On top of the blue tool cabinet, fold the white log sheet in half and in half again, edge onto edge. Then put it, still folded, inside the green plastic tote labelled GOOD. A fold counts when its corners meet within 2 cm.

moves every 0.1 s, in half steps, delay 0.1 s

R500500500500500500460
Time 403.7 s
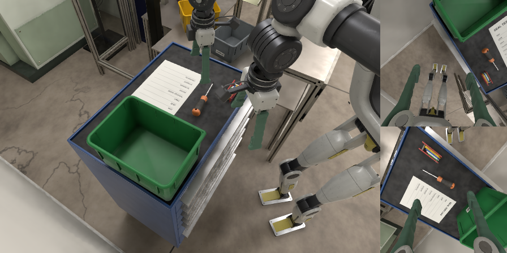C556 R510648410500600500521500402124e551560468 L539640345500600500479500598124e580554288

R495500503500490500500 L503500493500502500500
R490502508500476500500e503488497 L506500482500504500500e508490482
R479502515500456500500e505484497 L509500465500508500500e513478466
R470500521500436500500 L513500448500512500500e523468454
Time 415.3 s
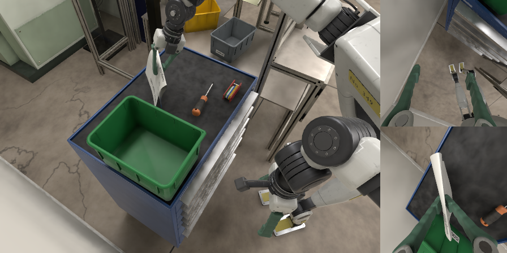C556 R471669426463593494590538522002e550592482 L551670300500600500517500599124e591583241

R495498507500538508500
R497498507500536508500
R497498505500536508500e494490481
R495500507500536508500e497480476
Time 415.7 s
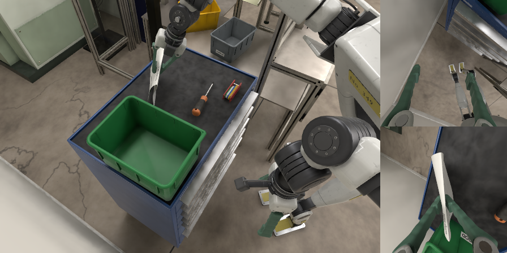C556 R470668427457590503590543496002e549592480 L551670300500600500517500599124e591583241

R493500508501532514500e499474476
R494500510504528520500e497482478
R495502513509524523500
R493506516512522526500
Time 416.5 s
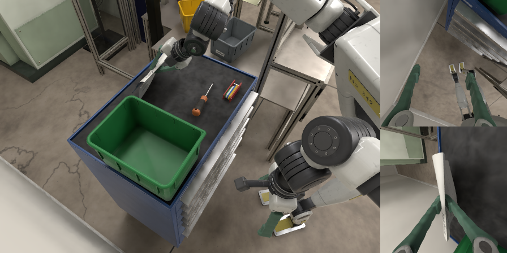C556 R467669433436571531565571471002e546586467 L551670300500600500517500599124e591583241

R496502509509514521500e490486445
R495500507505510513500e495488458
R499500504503506505500
R500500502
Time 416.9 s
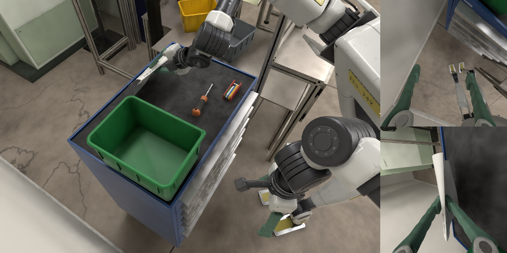C556 R466669434431560541552580469002e544583457 L551670299500600500517500599124e591583241

hold
hold
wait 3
R507512494498500500500
R514528491
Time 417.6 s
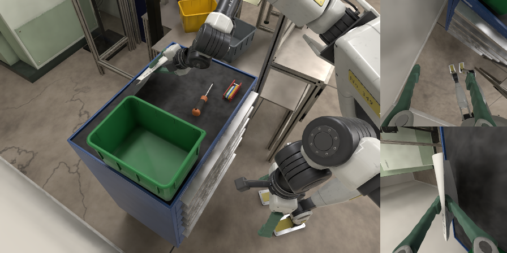C556 R466670434432560541552580469002e544583455 L551670300500600500517500599124e591583241

R521542485498498498500
R527550482497498497500e490510473
R530552479e494498460
R530546479499500496500e494498462
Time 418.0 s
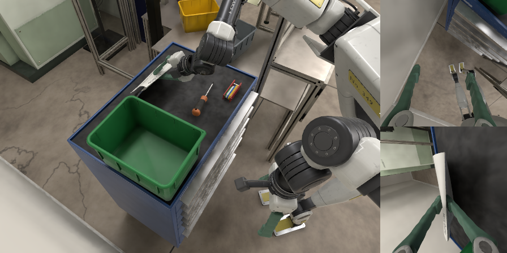C556 R470678432432561540553579468002e542586453 L551670300500600500517500599124e591583241

R531542481
R527538484497500497500
R524532487497500497500
R516522490497500497540
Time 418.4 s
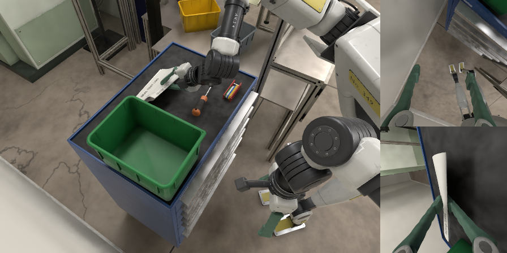C556 R476687427433563539554578468002e540588446 L551670299500600500517500599124e591583241

R509512494500500498540
R504504499500500498540
R500502500500500500540
R500500500
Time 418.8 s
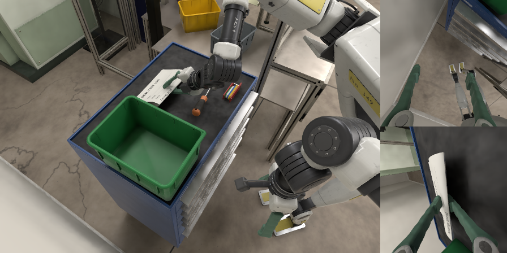C556 R479690426434564539555577467015e539589445 L551670299500600500517500599124e591583241

hold
hold
hold
hold
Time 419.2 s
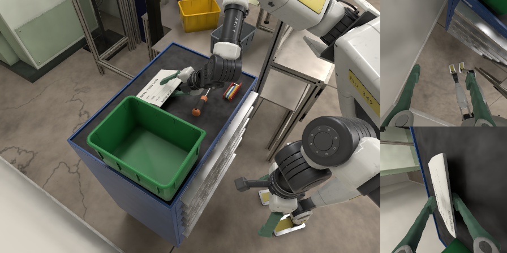C556 R479690426434564539555577467044e539589445 L551670300500600500517500599124e591583241

R507500496e502492491
R516498490500500498500e506482480
R531496481499500496500e510472469
R540492475497500497500e510474471
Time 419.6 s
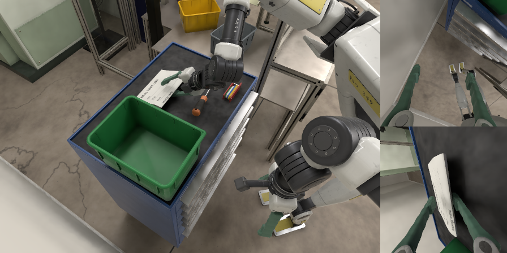C556 R480690425434565538556576467044e540588443 L551670300500600500517500599124e591583241

R542490475497498495500e512474487
R538488477496494489496
R525482484492488483500
R512478491489480480486
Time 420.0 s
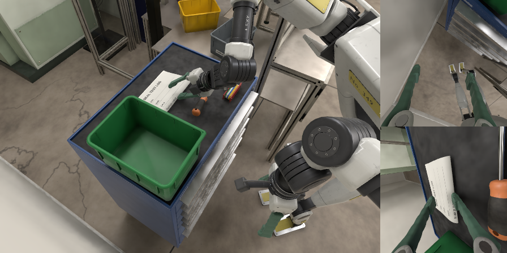C556 R489688420436568535560573467044e542582440 L551670299500600500517500599124e591583241

R503480497491474475500
R498484498493472475500e522502604
R494492499495470475500e516524601
R492498502495468477500e512540592
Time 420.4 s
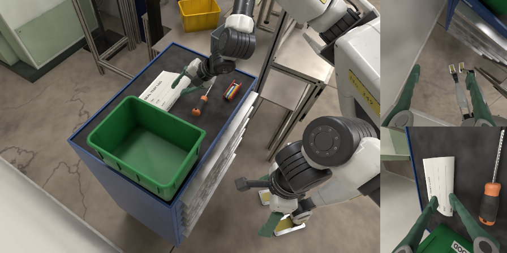C556 R490684419444580521576560474030e547579459 L552670300500600500517500599124e591583241

R491500504497468476500e511540578
R491500506497468476500e511532559
R493500504497468476500e510524545
R493500504497468478500e504532536
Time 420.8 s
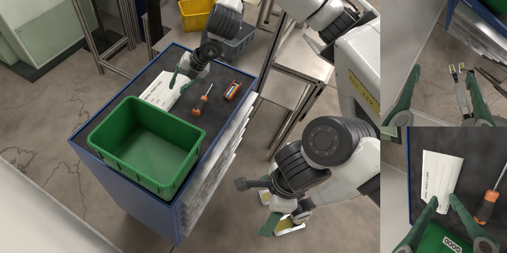C556 R489683420456590507589544492030e549586475 L551670300500600500517500599124e591583241

R493500504497468478500
R493502506499468478494
R493498504500466482500
R495500503503464485500
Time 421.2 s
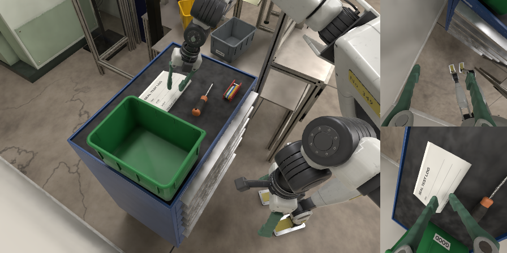C556 R487683420471596497595529513030e550591480 L551670300500600500517500599124e591583241

R495500505505464487500
R495502505506464490500
R493502504506464490500
R493502504506462490500
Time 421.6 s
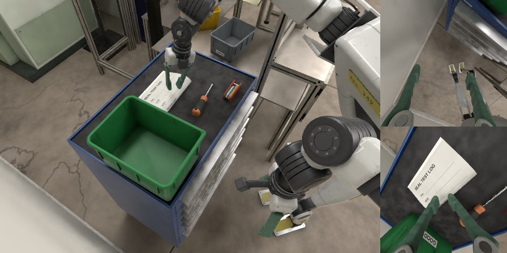C556 R486683421482598494590519539024e548591478 L551670300500600500517500599124e591583241

R493500504507462492500e491486469
R495500505509462492500
R495500505509464492500
R495502505506464490500
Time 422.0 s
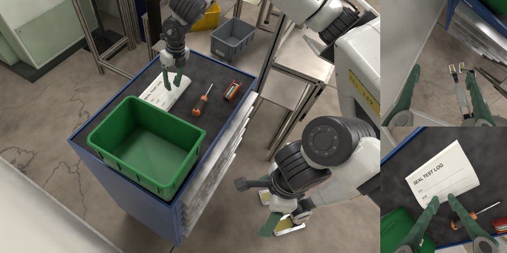C556 R484683422491599495577511563024e547589472 L551670300500600500517500599124e591583241

R495502505506464490500
R495500505507466492500
R497500503505474495500
R496500501503482497500
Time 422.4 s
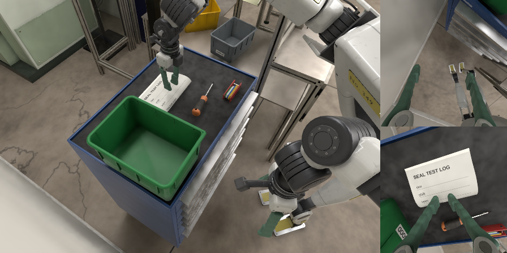C556 R483684423498600498558503581024e544587464 L551670300500600500517500599124e591583241

hold
hold
R500500500500500500500
hold
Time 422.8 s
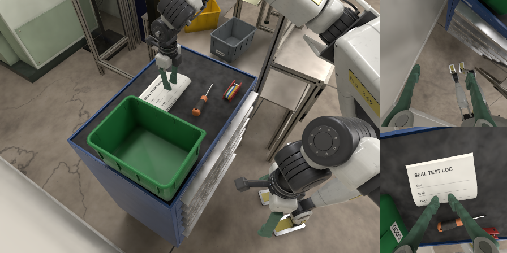C556 R483684424500600499551501586024e544587462 L551670300500600500517500599124e591583241

R502500500
R509506496
R516514490
R524524487
R528532486502500498500
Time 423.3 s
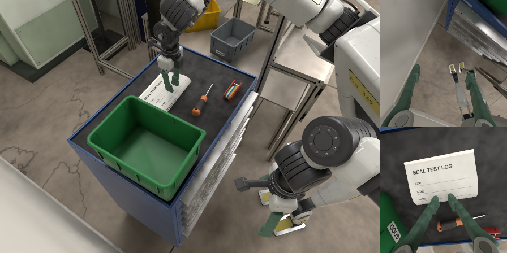C556 R485686422499600499551501586024e544588463 L551670300500600500517500599124e591583241

R520534489
R509532494
R500528500
R495524503
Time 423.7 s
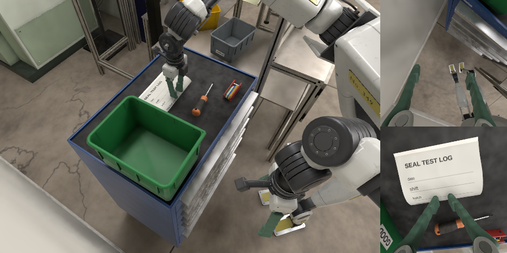C556 R489693420501600500551499586024e543591464 L551670299500600500517500599124e591583241

R495522503e498506498
R497518503
R498514500
R500510500
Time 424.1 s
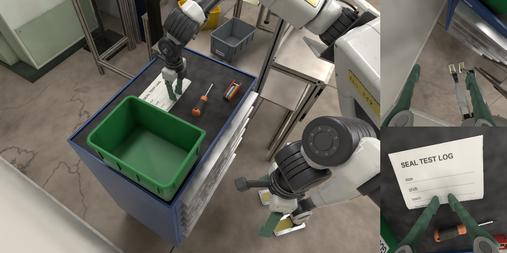C556 R488697421501600500551500586024e542593463 L551670300500600500517500599124e591583241

R500506500
R500504500
R500494500
R500482500500500500540
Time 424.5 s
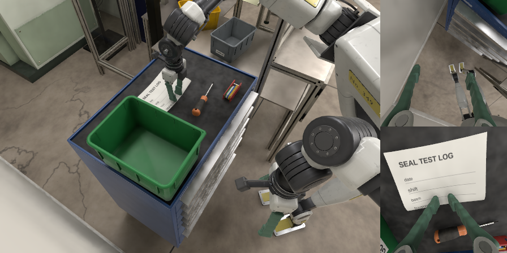C556 R488697421500600500551500586024e541593463 L552670300500600500517500599124e591583241

R500472500500500500540
R502468500500500500540
R503476497500500500540
R505486497500500500540
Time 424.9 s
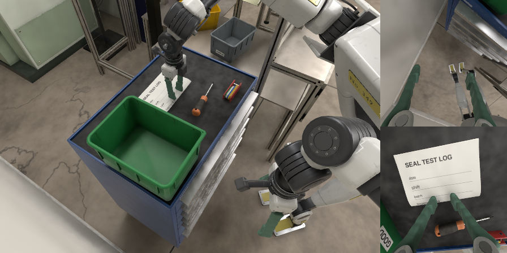C556 R488692421500600500551500586043e543591464 L551670300500600500517500599124e591583241

R504496499500500500540
R502500500500500500540
R500510500500500500540
R500518500500500500531
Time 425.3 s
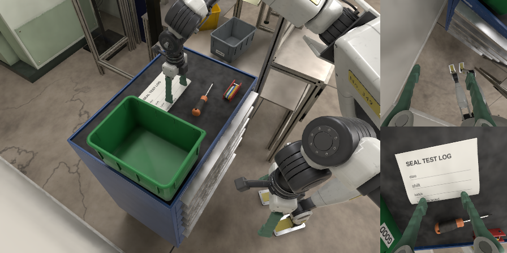C556 R489691420500600500551500586100e543590464 L551670300500600500517500599124e591583241

R500524500
R500524500
R500524500
R500520500
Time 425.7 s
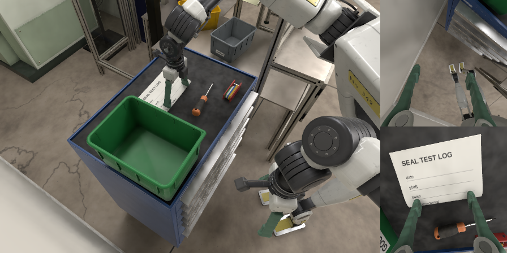C556 R489696421500600500551500586124e542592464 L551670300500600500517500599124e591583241

R500514498
R500508498
R500506500
R500504500
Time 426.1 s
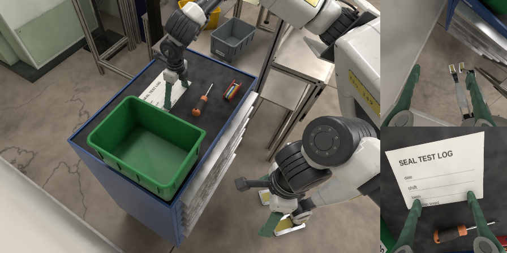C556 R489698420500600500551500586124e541594464 L552670300500600500517500599124e591583241

R500494500
R500482500500500500490
R500468500500500500490
R498464500500500500490e507476494
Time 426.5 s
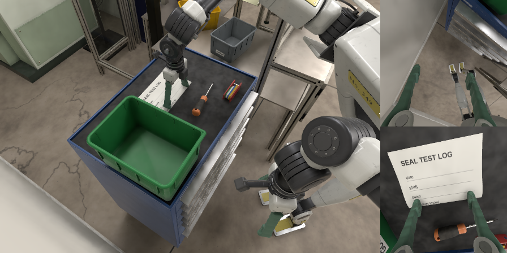C556 R489696420500600500551500586124e542593464 L551670300500600500517500599124e591583241

R491472506500500500480
R484486510
R486496509
hold
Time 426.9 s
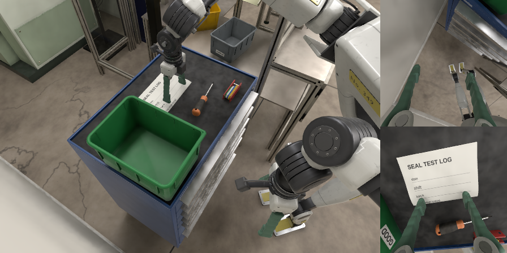C556 R486691422500600500551500586101e543590463 L552670300500600500517500599124e591583241

hold
hold
R496504501
R491512504
